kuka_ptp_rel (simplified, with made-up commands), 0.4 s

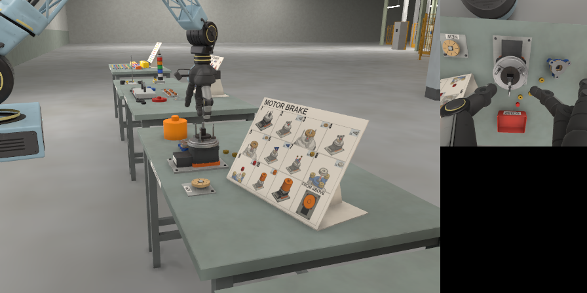R joints -1 35 20 100 -16 47 -54, 708 190 193, 0 0 -100, 13 99 1, 67, tips 0 -46 176, 30 125 157, 0 44 178, -30 122 159. Torso joints 530. Base. Camera 186 -1097 472, 40 87 -28, 91 -42 0

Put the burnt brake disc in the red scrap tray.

PTP_REL {A1 0.52, A2 -0.14, A3 -0.08, A4 0.64, A5 0.01, A6 -0.52, A7 -0.46}
GRIP(68.1)
